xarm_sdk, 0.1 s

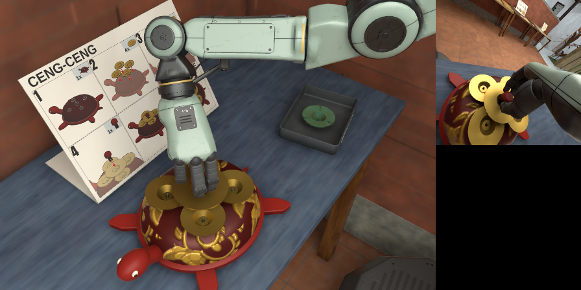R 601 346 128, 0 0 -100, -72 69 0, 26, tips 20 34 148, 30 79 149, 8 79 149, -13 49 77. Camera 297 769 741, 37 -60 -71, -85 -53 0
arm.set_servo_cartesian([601.0, 346.2, 127.9, 179.8, -0.1, -133.8])
arm.set_gripper_position(189)
arm.move_thumb(19.6, 34.3, 148.0)
arm.move_index(30.3, 79.1, 148.9)
arm.move_middle(8.1, 79.0, 148.8)
arm.move_ring(-13.2, 48.6, 76.5)

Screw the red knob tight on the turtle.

arm.set_servo_cartesian([600.2, 347.5, 128.8, 179.8, -0.1, -138.5])
arm.set_gripper_position(72)
arm.move_thumb(22.5, 63.1, 138.5)
arm.move_index(29.3, 66.2, 145.8)
arm.move_middle(7.0, 65.0, 143.8)
arm.move_ring(-13.2, 48.5, 73.2)
